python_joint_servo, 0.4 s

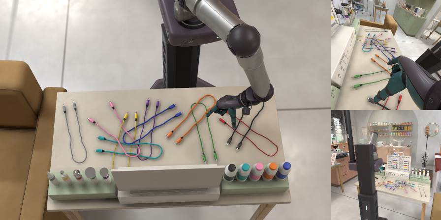R joints -13 68 19 103 120 -62 34, 401 46 948, 29 -23 -93, -62 -78 0, 72, tips 15 -12 123, 15 105 124, 6 43 75, -10 40 66, -21 39 60. Torso joints 914. Base. Camera 1097 -319 2581, -44 8 -90, 22 98 -1
arm.servo_j([-0.222, 1.178, 0.333, 1.803, 2.102, -1.089, 0.600])
arm.gripper.move(0.072)
arm.move_thumb(0.015, -0.012, 0.123)
arm.move_index(0.015, 0.105, 0.124)
arm.move_middle(0.006, 0.043, 0.075)
arm.move_ring(-0.010, 0.040, 0.066)
arm.move_little(-0.021, 0.039, 0.060)
torso.move(0.914)
base.move(0.000, 0.000, 0.000)

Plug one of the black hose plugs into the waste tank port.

arm.servo_j([-0.253, 1.272, 0.344, 1.671, 2.137, -1.127, 0.592])
arm.gripper.move(0.051)
arm.move_thumb(0.015, 0.000, 0.124)
arm.move_index(0.015, 0.087, 0.121)
arm.move_middle(0.006, 0.043, 0.074)
arm.move_ring(-0.010, 0.041, 0.066)
